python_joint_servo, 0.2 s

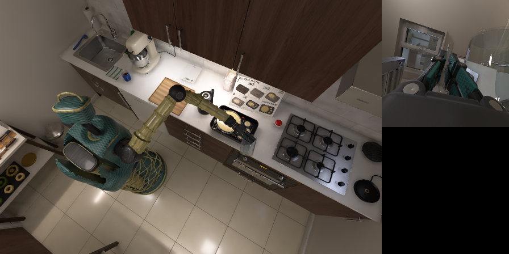R joints 118 7 -46 89 -82 -51 -123, 638 -880 261, -25 -97 0, 0 0 -100, 9. Torso joints 693. Base. Camera 48 -779 1544, 31 24 -92, 55 -83 -3
arm.servo_j([2.051, 0.117, -0.802, 1.555, -1.425, -0.893, -2.155])
arm.gripper.move(0.009)
torso.move(0.693)
base.move(0.000, 0.000, 0.000)

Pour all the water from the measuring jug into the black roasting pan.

arm.servo_j([2.037, 0.111, -0.804, 1.537, -1.423, -0.916, -2.208])
arm.gripper.move(0.000)
